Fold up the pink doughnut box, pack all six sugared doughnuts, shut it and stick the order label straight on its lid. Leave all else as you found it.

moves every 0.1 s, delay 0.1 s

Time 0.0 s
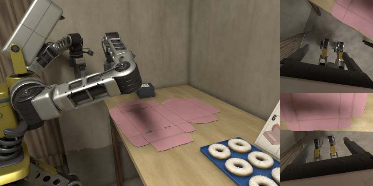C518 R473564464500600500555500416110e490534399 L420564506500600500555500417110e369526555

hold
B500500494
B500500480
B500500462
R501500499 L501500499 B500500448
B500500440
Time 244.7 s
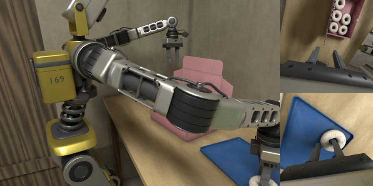C518 R588612370500600500456499410039e526537341 L547548528501599485414493450044e477511539

R500505500
hold
R500501500
hold
hold
R500500500500500500497
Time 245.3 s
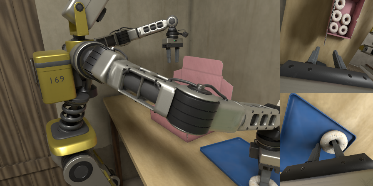C518 R588614370500600500456500410039e526537341 L547548528501599485414493450044e477511539

R500500500500500500496
hold
R500500500500500500497
hold
R500499500500500500497
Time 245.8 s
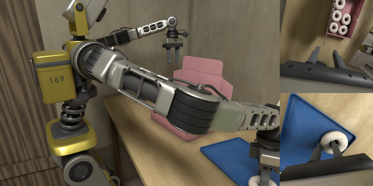C518 R588614370500600500456500410032e526537341 L547548528501599485414493450044e477511539

hold
R500500500500500500497
R500500500
hold
R500500500500500500496
R500500500500500500509
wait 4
R500493500
R499485501
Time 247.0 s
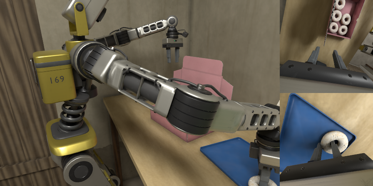C518 R588613370500600500456499410029e526537341 L547548528501599485414493450044e477511539

R497474506
R494468515
R490474529500499500500
R485484539e506497506
R483490544500498500500
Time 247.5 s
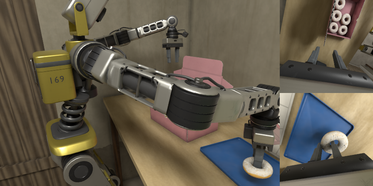C518 R584600381500600499456499410029e526534340 L547548528501599485414493450044e477511539

R484490543501498500500
R483491543501498500500
R484491544500498500500
R483490544
R483489543500498501500
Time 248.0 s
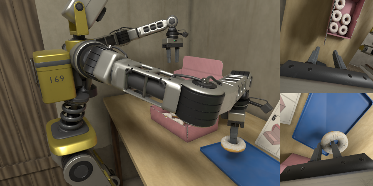C518 R577595405500600500459500409029e532537348 L547548528501599485414493450044e477511540

R483490542
R483491543500498500500
R482493543500498500500
R481494543501497500500
R478498542501496500500
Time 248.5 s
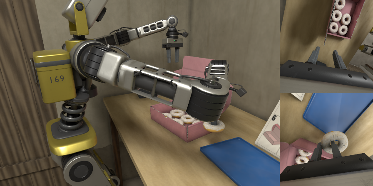C518 R568591428500600500463500407029e539540362 L547548528501599485414493450044e477511540

R476501541500495500500
R475502540500495500500
R474501539500495500500
R473501539500495500500
R475504536500496500500
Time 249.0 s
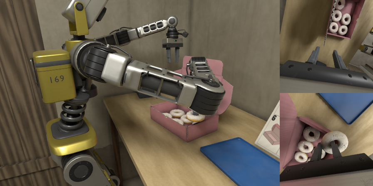C518 R555591450500600500472500404029e544544379 L547548528501599485414493450044e477511540

R485516523
R495528508501499500500
R499536501
R500536501
R499531500
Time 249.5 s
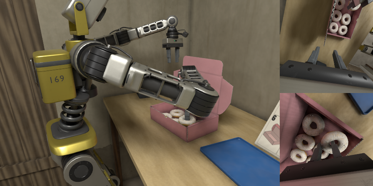C518 R552605456500600500474500403029e542551385 L547548528501599485414493450044e477511540

R500524499500500500500
R500517499
R500510501
R500504501
hold
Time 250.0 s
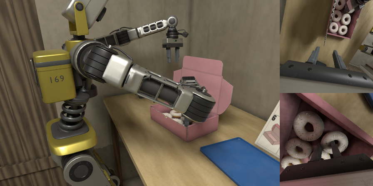C518 R552614456500600500474500403029e541554385 L547548528501599485414493450044e477511540

hold
R500500500500500500515
R500500500500500500509
hold
hold
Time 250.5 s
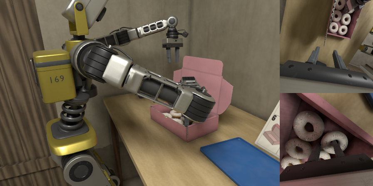C518 R552614456500600500474500403038e541554385 L547548528501599485414493450044e477511540

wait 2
R500492500
R501483500
R501473500
R501466500
R501458499500501500500
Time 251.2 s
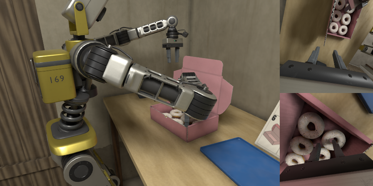C518 R552605456500600501474501403038e543550385 L547548528501599485414493450044e477511540

R502455495499503500504
R508458487499508501500
R516462479499514502497
R519466475499517502500e503479481
R519467475499517502500e503475481
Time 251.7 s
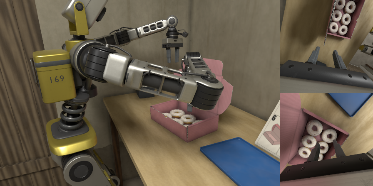C518 R556583450499600500460499408039e545540379 L547548528501599485414493450044e477511540

R520467479499517502500e503473485
R522467484499518502500e503472490
R525467489499518502500e503470497
R527466494499517502500e503469503
R528466496499517502500e502469507 Le501500500
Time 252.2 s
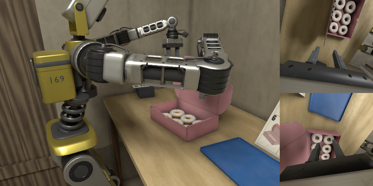C518 R568565440495600500433496426039e546524375 L547548528501599485414493450044e477511540

R529468498499517502500e501471510
R534477506499516501500e502478522
R538489515499514501500e502487534
R538498521500512501500
R537503522500511500500
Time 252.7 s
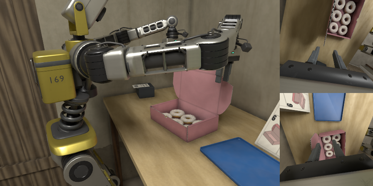C518 R586553443491600500414492449039e548514389 L547548528501599485414493450044e477511540

R526504515500507499500
R511502507499503499500
hold
hold
hold
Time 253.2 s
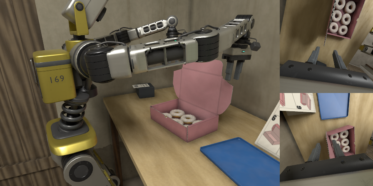C518 R594554447491600500410492457039e548513399 L547548528501599485414493450044e477511540

hold
R499510500500501500495 L505514497500498501492
R498518500500502500489 L508528493500496501484
R498522500 L507534493e503513499
R498521500500501500494 L502530494500499500494
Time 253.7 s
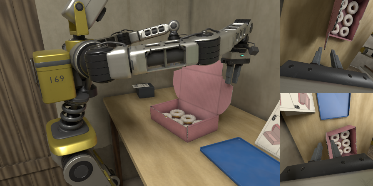C518 R594560447491600500409492458028e548516397 L549557526500599485415492447028e478515539

R498516499 L500524496
R499512500 L500519497
R500507500 L500510499
hold
L500500500
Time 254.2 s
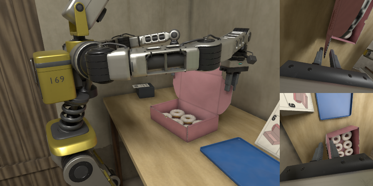C518 R593566447491600500409492459022e548519395 L549565524500599485416492447022e478519540

hold
R500500500500500500478 L500500500500500500478
hold
hold
hold
hold
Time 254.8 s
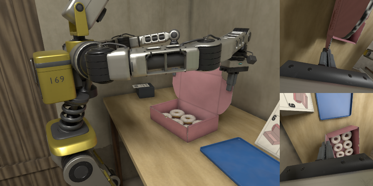C518 R593566447491600500409492459002e548519395 L549565524500599485416492447002e478519540

hold
R497499499500506500500 L498500498500493500500
R495499497499513500500 L495500496500486501500
R493499497499517500500 L494500495501483501500
R493499497499517499500 L495500495501483501500
R493499498499516499500 L495500495501483501500
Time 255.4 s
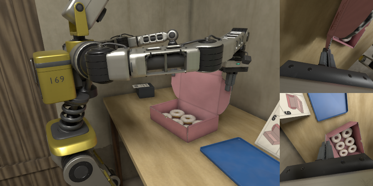C518 R591565446492600501402492479002e548519391 L547565523503599487429493429002e475520542

R493498499499516500500 L496500495501483501500
R493498500499517500500 L496501495501482501500
R493498500499517499500 L497501495501482501500e496497503
R493499500499517499500 L498501494501483501500
R494499500500517500500 L498501494501483501500
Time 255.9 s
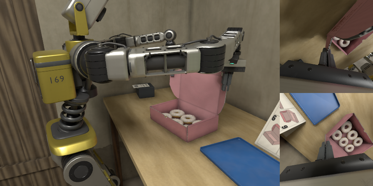C518 R587565446494600501401494510002e548519388 L545565520506599490455494411002e473519544

R494499501500517500500 L498501493501482501500
R494498502499517499500 L499501494501482501500
R493498503499517499500 L499501494501482501500
R494499503500517500500 L499501493501483501500
R494499504500517500500 L499501493502483501500
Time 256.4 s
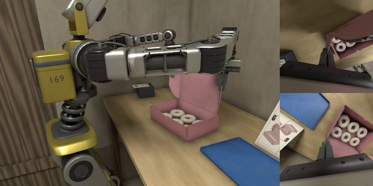C518 R583564447495600500408495540002e548519386 L544565516507600494485495401002e473519544

R494499504500517500500 L500501493502483501500
R494499504499517500500 L501501493501483501500
R494499504499516500500 L501501493501483501500e504495496
R494499504499516499500 L502502493502482501500
R495499504499517500500 L502502493502483501500
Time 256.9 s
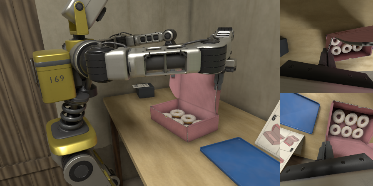C518 R580564449497600500425498566002e548519386 L544565512507600499517497402002e475517543

R495499505499517500500 L502502494502483501500
R495499505499517500500 L502502494502483501500
R495499505499516500500 L502502494502483501500
R496499505499516500500 L503502495502483501500
R496499506499517500500 L503502495502483501500
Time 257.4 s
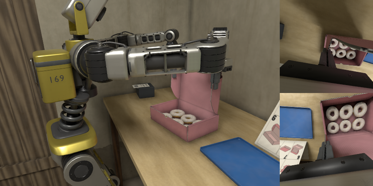C518 R578564452498600499448500585002e548519388 L545565509505600503547500412002e478516539

R497499505499516500500 L504503495502484501500
R498500503499510501500 L502503497501489501500
hold
hold
L499503501501500500500
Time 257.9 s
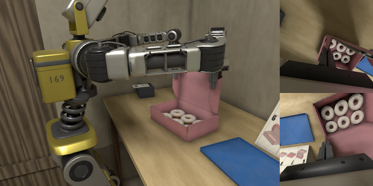C518 R577564453498600498461501592002e548519389 L546565507504600504560501420002e480516537

hold
hold
R494502496503501496500 L494505497504500495500
R488504493506501491500 L489507494508500490500e488497513
R485505491507500489500 L486508493509500488500
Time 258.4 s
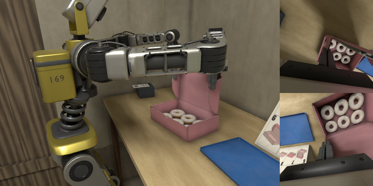C518 R575565452506600503461500592002e548520383 L544566506512599509560500420002e477516540

R485506492507500489500 L486509494508500488500
R486508493507501489500 L486510494508500488500
R486509492508501489500 L487510493509499489500
R487510492508500489500 L488511493509499488500
R488510492508500489500 L489512493509499488500
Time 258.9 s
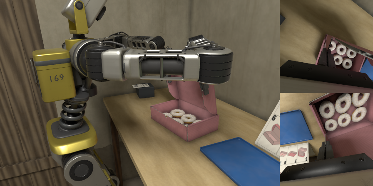C518 R567570448529594516461496592002e544523368 L537570502534591522560497420002e472517545

R489510493507500489500 L489512494508500488500
R489511493507500488500 L490513495509500488500e501502499
R490513493508500488500e492509482 L490514495509500488500e504505497
R491513493508500489500 L491514495509499488500
R492512494507500489500 L492515495508499488500
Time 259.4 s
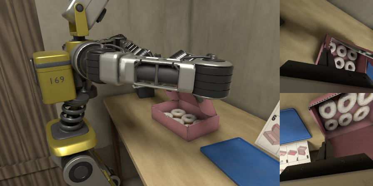C518 R562576445550582528460494591002e540527357 L531576499555577533558494419002e472520545

R492514495507500489500 L492516495508499488500
R492515495508500489500 L492516495509499488500
R492514496507500489500 L493515496508500489500
R495508498504500494500 L496509498505500493500
L499504499502499497500
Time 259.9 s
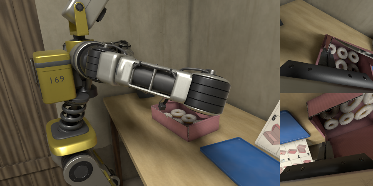C518 R558583442565567536458491591002e536535353 L527583496569560541557492418002e476527541

hold
hold
L500501500501500500524
hold
hold
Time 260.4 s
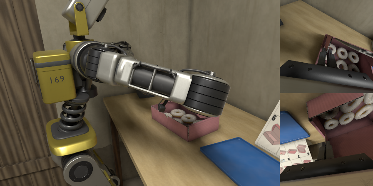C518 R558583443565567536458491590002e536534353 L527584496568560541557491418026e476528541

L501499500
hold
hold
hold
L494496498
L488491496e501494499
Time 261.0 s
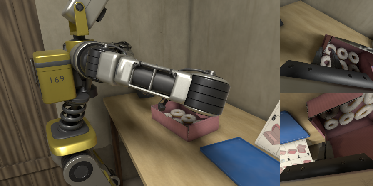C518 R558583443564567536458491590002e536534353 L527583496569560542557492418026e477528541

L484488494
L484488494501501499500
L488491498503506496500
L493494503505511493500
L495496506507514491500
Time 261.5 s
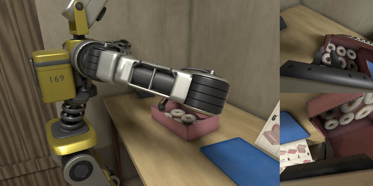C518 R558583443565567536458491590002e536534353 L520578495575554538549492413026e475525542

L496496506507515491500e487489512
L496496505506515491500
Re500500500 L496496504506514491504e482496514
Re500498500 L496496504507514491500e477503517
Re500498500 L496496504507515491500e472506519
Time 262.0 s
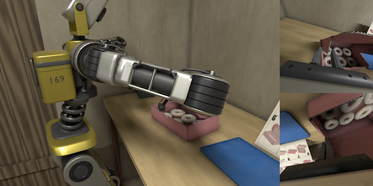C518 R558583443565567536458491590002e536534353 L518575498591536520523496403030e466522550

L497497504506515491500e467506518
L497497503506515491500e465505518
L497496503507514491500e465504516
L497494503507514491503e463503514
L498494502506515490500e463502512
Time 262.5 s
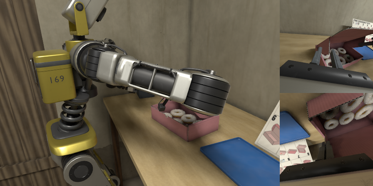C518 R558583443564567536458491590002e536534353 L516573499598519498497506400033e448524560

L498495501506515490496e463502511
L499494501506515491500e465502507
L499494501507515491500e469501505
L499495501507515491500e473504502
L500494500506515491500e476505501
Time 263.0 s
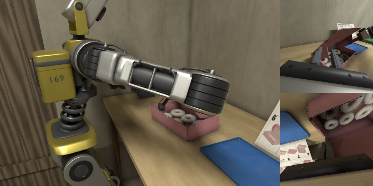C518 R558583443565567536458491590002e536534353 L515570500596503472472520406029e431526564

L500494500506515491500e482504500
L501494499507514491500e488503500
L502494499507514491500e494502500
L502494498506515491504e500501500
L502494498506515491500e504500500
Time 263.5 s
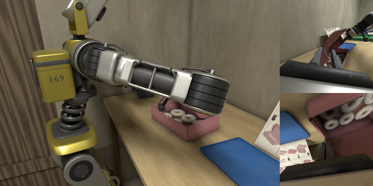C518 R558583443565567536458491590002e536534353 L516567500585492447453537420031e426527565

L502494497507515491500e508498500
L503493497507515490497e513495500
L503494497506515490500
L503494496506515491500
L503494496507515491500
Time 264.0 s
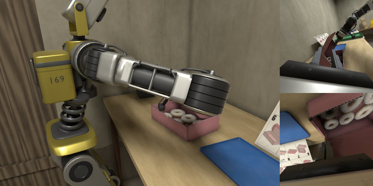C518 R558583443565567536458492590002e536534353 L517564498565486425442554440030e433525564

L503494496507514491500
L503494496507514491500
L504493496506515491505
L505494497506514492500
L503496498504508495497
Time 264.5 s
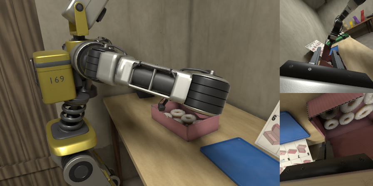C518 R558583443565567536458492590002e536534353 L519561496540487409439570463035e445521561

hold
hold
hold
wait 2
L505499492500500500494
L509497485499500500484
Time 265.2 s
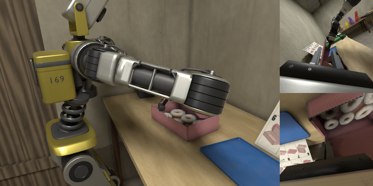C518 R558583443565567536458491590002e536534353 L519561496538488408439571465030e447520561

L509497483
L507498486
L504499492
L501499497
hold
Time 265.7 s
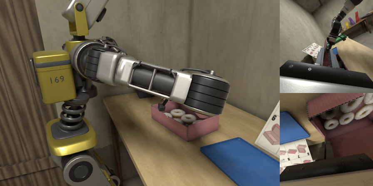C518 R558583443565567536458491590002e536534353 L523559489538487408439571465016e450521559

hold
L500500500500500500484
hold
hold
R500500500500500500500
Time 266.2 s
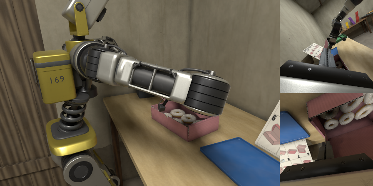C518 R558583443565567537458491590002e536534353 L523559489538487408439571465002e450520559

hold
hold
R500500500500500499522
hold
hold
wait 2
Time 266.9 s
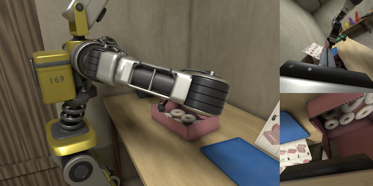C518 R558583443565566537458492590024e536534353 L523559489537487408439571465002e450520559

hold
R493505493497500506500
R485511486493500512500
R482512482491500514500
R484511480491500514500
R493510469492500513500
